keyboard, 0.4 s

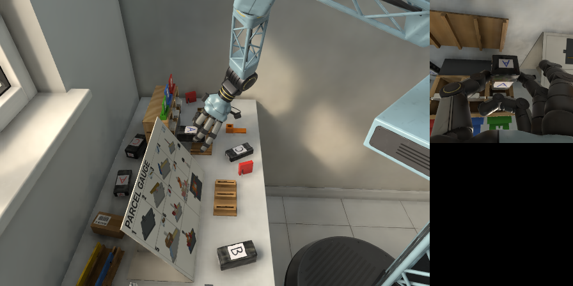R -69 718 878, -57 82 -6, 2 -6 -100, 49, tips 0 -32 174, 30 86 178, 0 39 182, -30 -25 119. Base. Camera 840, 0 67 74, 100 0 0

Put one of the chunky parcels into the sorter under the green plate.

> a18 w1 x14
